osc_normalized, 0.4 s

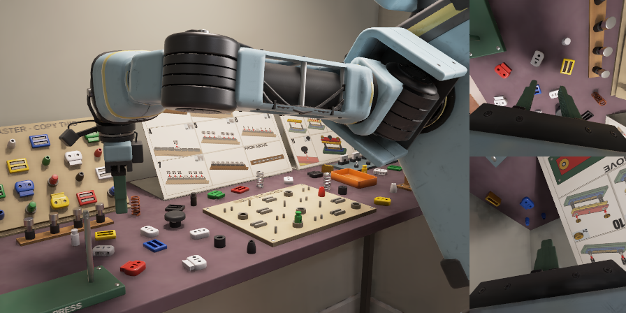R 498 -635 166, 56 -32 -76, 49 87 0, 0. L 497 475 86, 0 0 -100, 81 -59 0, 43. Base. Camera -251 1017 397, 63 -73 -24, -76 -65 0

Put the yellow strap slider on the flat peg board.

[0.000, 0.000, 0.000, 0.000, 0.000, 0.000, 1.00, 0.305, 0.000, -0.126, -0.006, 0.004, 0.081, 0.22, 0.000, 0.000, 0.000]
